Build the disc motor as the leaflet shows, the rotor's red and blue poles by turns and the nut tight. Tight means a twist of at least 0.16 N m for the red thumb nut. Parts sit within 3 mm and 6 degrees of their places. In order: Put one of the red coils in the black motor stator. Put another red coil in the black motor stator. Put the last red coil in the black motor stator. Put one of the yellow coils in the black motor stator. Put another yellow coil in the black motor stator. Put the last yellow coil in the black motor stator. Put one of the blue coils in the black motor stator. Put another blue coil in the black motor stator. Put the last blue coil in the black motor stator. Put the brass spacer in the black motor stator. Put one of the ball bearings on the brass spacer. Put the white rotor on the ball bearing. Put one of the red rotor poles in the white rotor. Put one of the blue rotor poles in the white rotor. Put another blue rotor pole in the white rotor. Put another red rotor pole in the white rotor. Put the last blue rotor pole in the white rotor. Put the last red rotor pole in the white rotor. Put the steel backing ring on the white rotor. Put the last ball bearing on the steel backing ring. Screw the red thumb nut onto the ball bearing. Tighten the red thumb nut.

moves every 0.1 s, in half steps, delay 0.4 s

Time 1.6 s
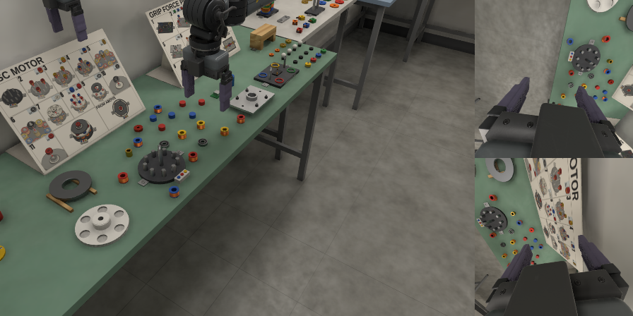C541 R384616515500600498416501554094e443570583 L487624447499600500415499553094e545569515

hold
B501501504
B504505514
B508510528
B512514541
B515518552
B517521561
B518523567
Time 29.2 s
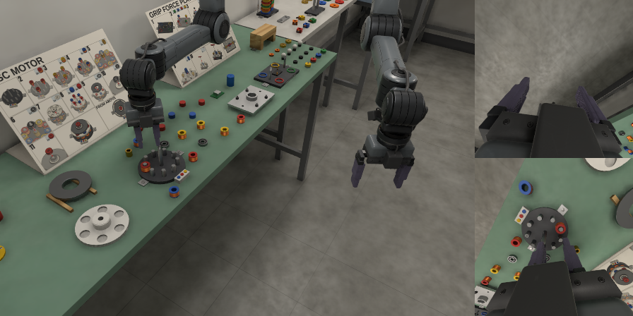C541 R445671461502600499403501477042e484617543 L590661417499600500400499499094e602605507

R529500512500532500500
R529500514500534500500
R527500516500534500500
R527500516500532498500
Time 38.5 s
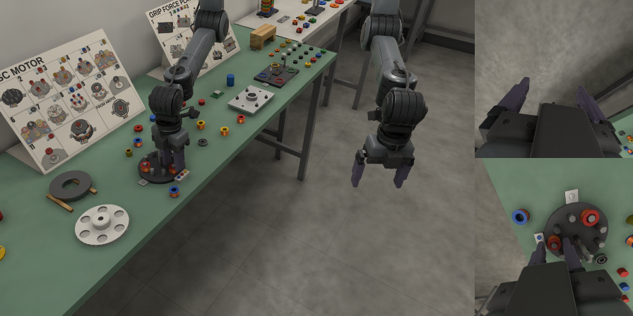C541 R460685456500600498416501554036e483617543 L590661417499600500400499499094e602605507

hold
R500498500
hold
hold
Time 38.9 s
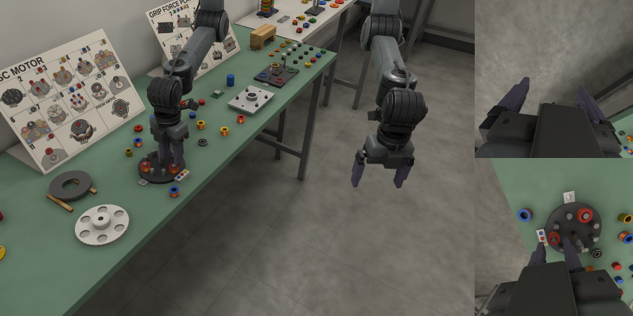C541 R459680456500600498416501554036e483617544 L590661417499600500400499499094e602605507

R509502513500504500500
R518502527500512500506
R531500544500518500500
R540498556500522500500
R546500565500528500500
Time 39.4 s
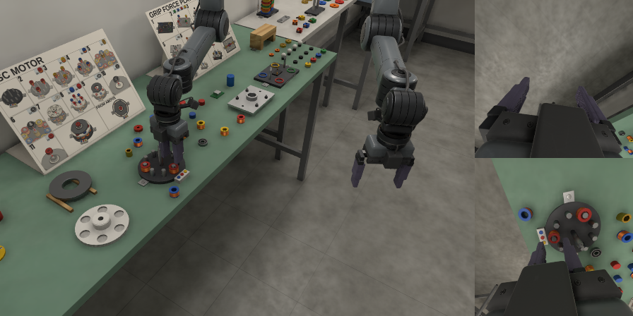C541 R459680456500600498416501555036e484617545 L590661417499600500400499499094e602605507

R550500569500530500500
R550498571502530500500
R550498571502532500500
R548500569500532500500
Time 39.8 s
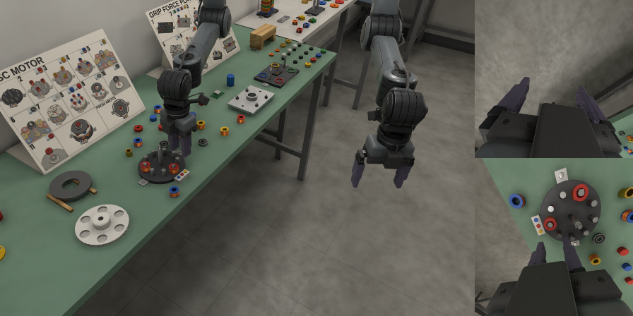C541 R467679467500600498425501567039e486617558 L590661417499600500400499499094e602605507

R549502571500530500500
R550502571500530498500
R552500571500530498500
R552498571500530500500
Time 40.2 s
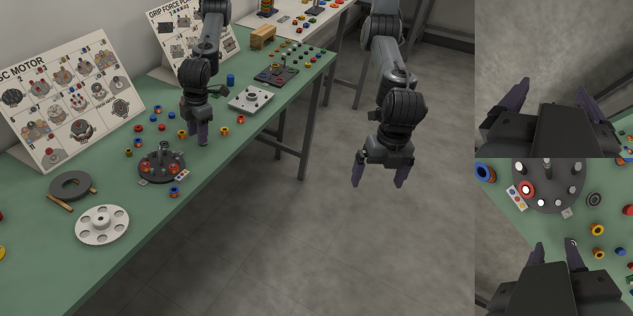C541 R478679483499600498444501583042e485613574 L590661417499600500400499499094e602605507

R550500569500532500500
R550502571500532500500
R553502573500530500500
R550502571500528500500
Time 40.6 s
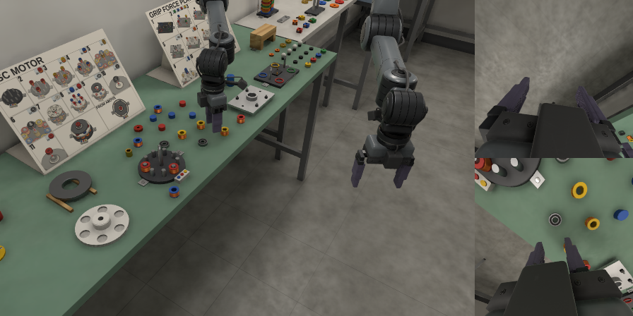C541 R490679499499600498465501594042e479608587 L591661417499600500400499499094e602605507

R548504567502528500500
R540510556502522498500
R529518540500516498500
R517522523500510500500
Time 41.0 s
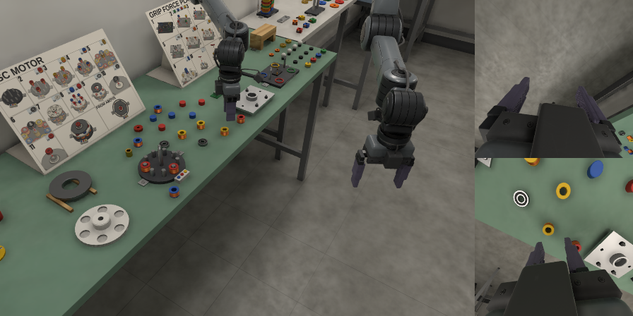C541 R501679515498600498488502599042e468603593 L590661417499600500400499499094e602605507

R504522506
R498516500
hold
hold
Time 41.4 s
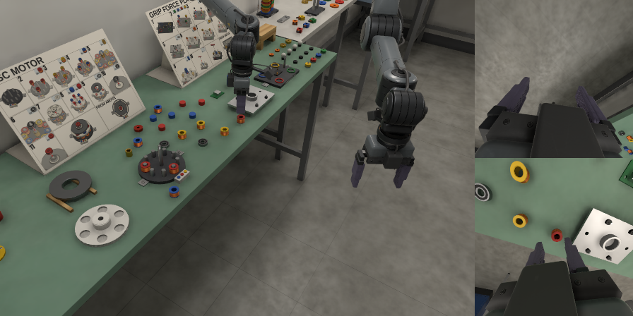C541 R509682526499600499504501600042e470601597 L591661417499600500400499499094e602605507

hold
R498506498
R498512498
R498520500
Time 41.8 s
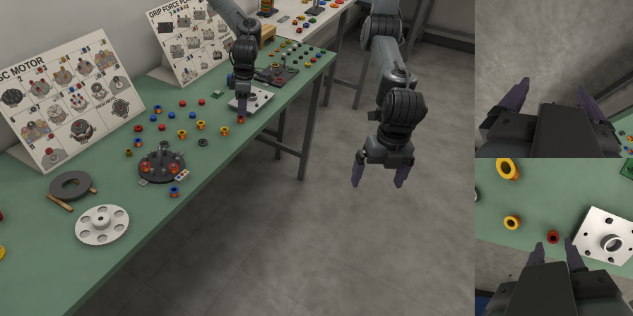C541 R509685526498600499505501600042e472600598 L590661417499600500400499499094e602605507

R496524498
R498524500
R498522500
R498518500
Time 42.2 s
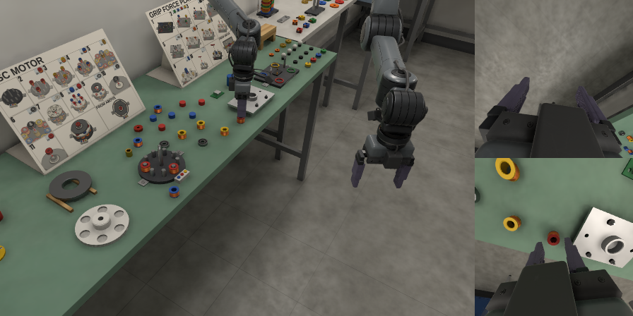C541 R509687526498600499504501600042e475600599 L590661417499600500400499499094e602605507

R500512500
R500506500
hold
hold
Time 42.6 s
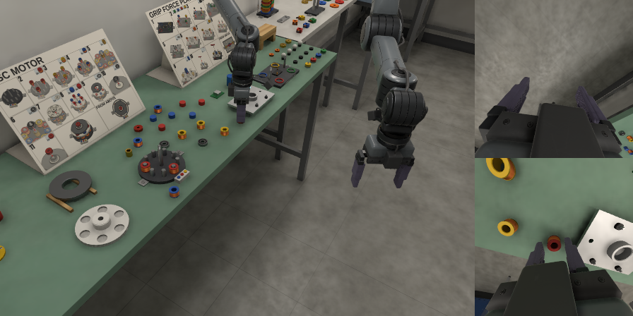C541 R508692526498600499504501600042e480600600 L590661417499600500400499499094e602605507

R500500500500500500479
hold
hold
hold
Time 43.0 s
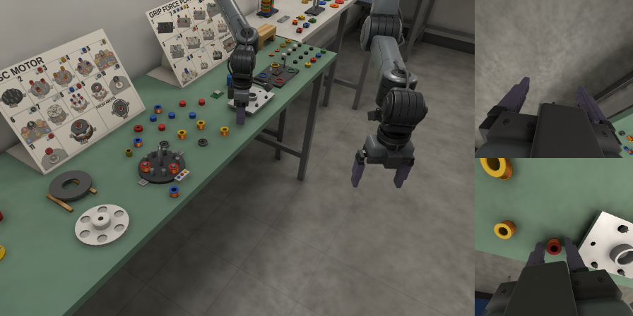C541 R508693526498600499504501600042e481600600 L590661417499600500400499499094e602605507

hold
hold
R500500500500500500494
hold
hold
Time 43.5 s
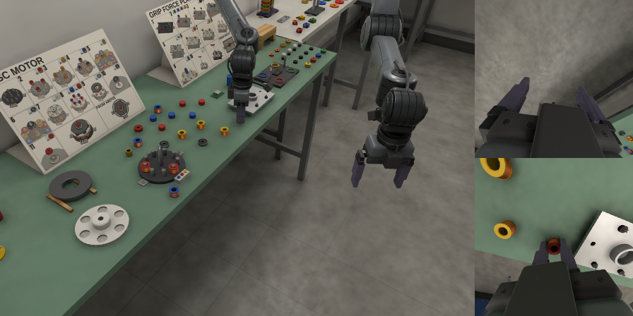C541 R508693526498600499504501600025e481600600 L590661417499600500400499499094e602605507

R500482498
R498464496
R498446494
R493438490
R470454474
R445476453
R434490442
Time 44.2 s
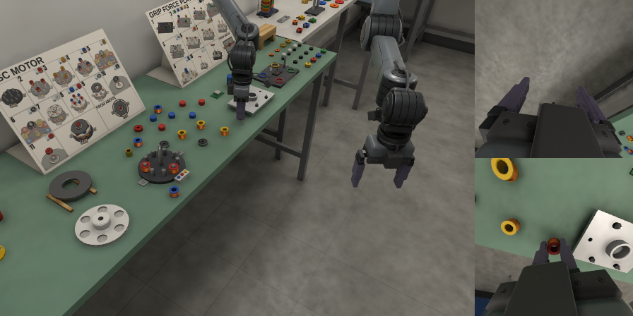C541 R508686525498600498504502600025e475600599 L590661417499600500400499499094e602605507

R432498438
R430500440
R430500442
R430500442
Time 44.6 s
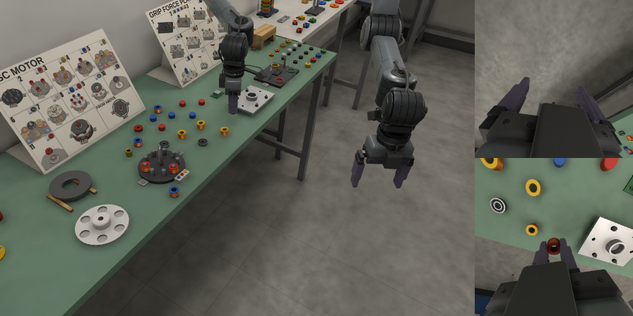C541 R498679516499600499504501600025e475602597 L590661417499600500400499499094e602605507

R430498440
R430498438
R428498438
R428500438
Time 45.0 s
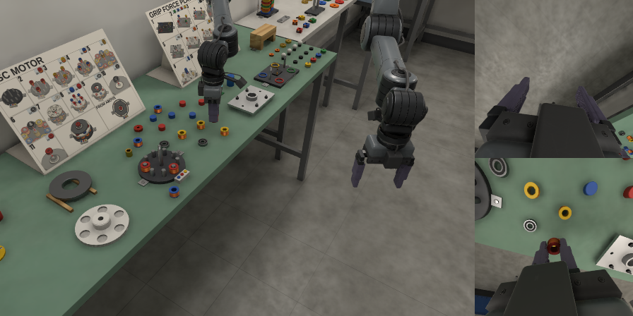C541 R482679503499600499504501600025e488607590 L590661417499600500400499499094e602605507

R428500440
R434496442
R440494442
R449502451
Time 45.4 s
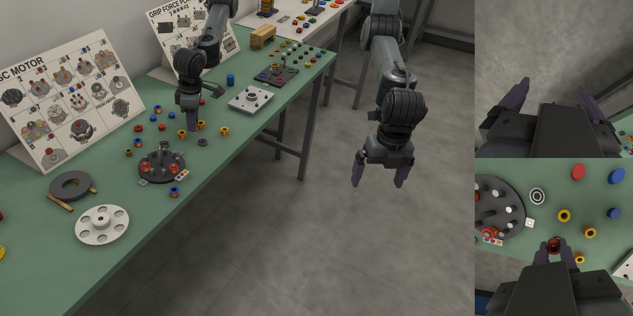C541 R466679490499600499504501600025e491613575 L590661417499600499400499499094e602605507

R460512462
R477522479
R492524493
R500516500
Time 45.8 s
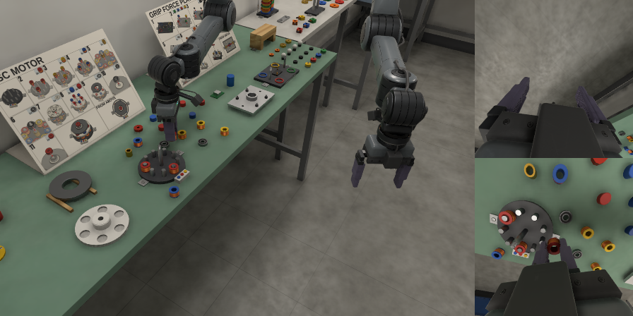C541 R453679477499600499505501600025e488616559 L590661417499600499400499499094e602605507

hold
hold
hold
R500504502
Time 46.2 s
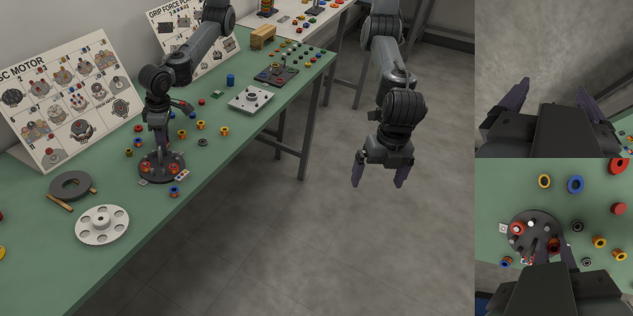C541 R450683475498600499504501600025e488617555 L591661417499600500400499499094e602605507

R498506504
R498506504
R500506502
R502508500
R502510500
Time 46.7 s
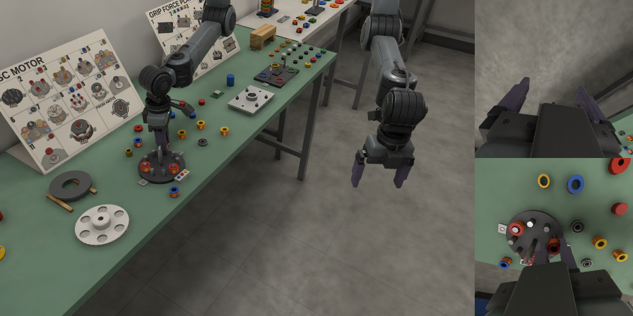C541 R450684475498600499504501600025e489617555 L590661417499600500400499499094e602605507

R502510500
R502512500
R502516500
R502516502
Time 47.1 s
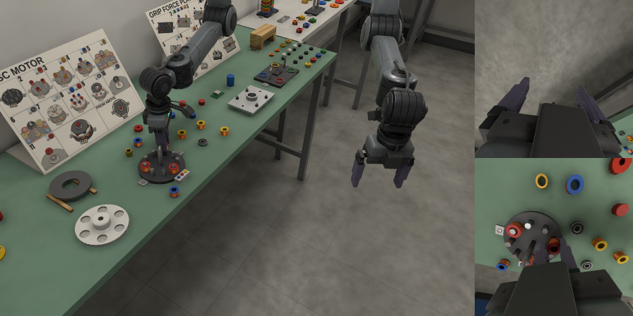C541 R450685475498600499504501600025e490617555 L590661417499600500400499499094e602605507

R502514502
R502514502
hold
hold
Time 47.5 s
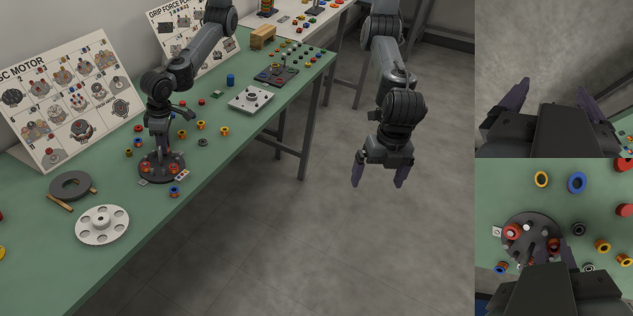C541 R450689475498600499505501600025e490617554 L590661417499600500400499499094e602605507

R502500502
R502500502500500500514
R502498502500500500511
hold
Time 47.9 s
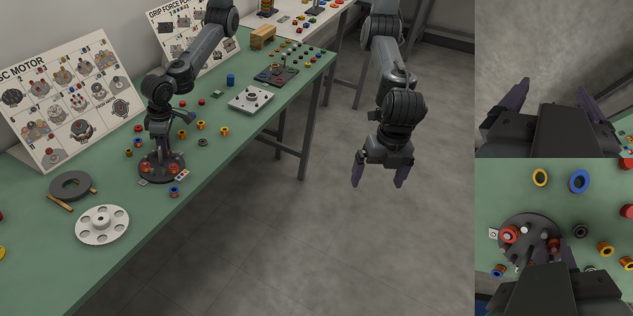C541 R450690475498600498505502600025e491617553 L590661417499600500400499499094e602605507

hold
hold
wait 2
R500492500
R500484500
